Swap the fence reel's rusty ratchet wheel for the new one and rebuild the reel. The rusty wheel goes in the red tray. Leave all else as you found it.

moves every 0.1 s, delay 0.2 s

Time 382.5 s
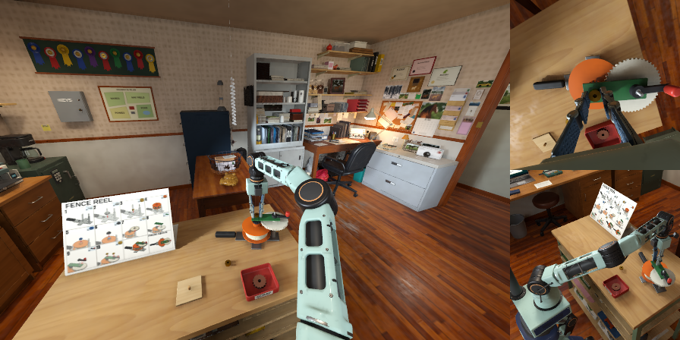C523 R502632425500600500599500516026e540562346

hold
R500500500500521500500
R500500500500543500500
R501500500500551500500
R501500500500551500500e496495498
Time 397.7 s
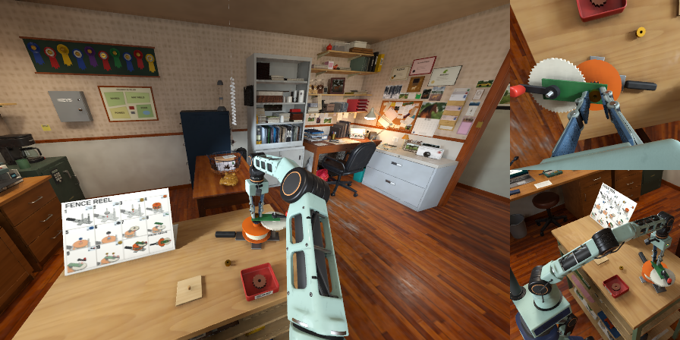C523 R502632425500600500406500466024e530552343

R500500500500500500515
R500500500500500500514
hold
hold
hold
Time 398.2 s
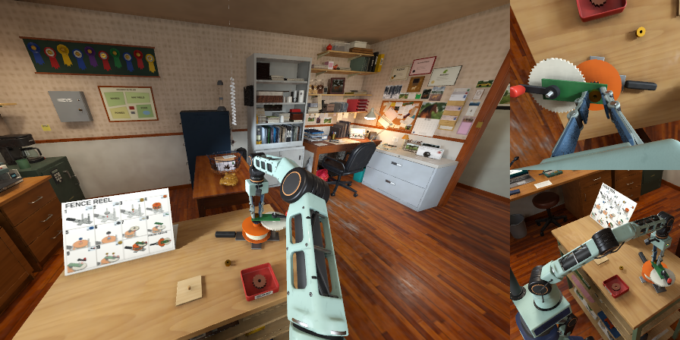C523 R502632425500600500406500466030e530552343

hold
R500490500500497500500
R499480499500493500500
R494478493500488500500e502492494
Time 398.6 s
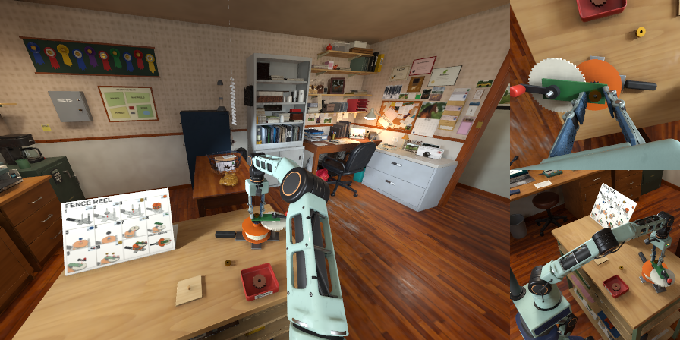C523 R502632425500600500406500465038e530552343

R487485485500485500500e504488491
R480492478500483500500
R476497473500482500500
R476502471500481500500
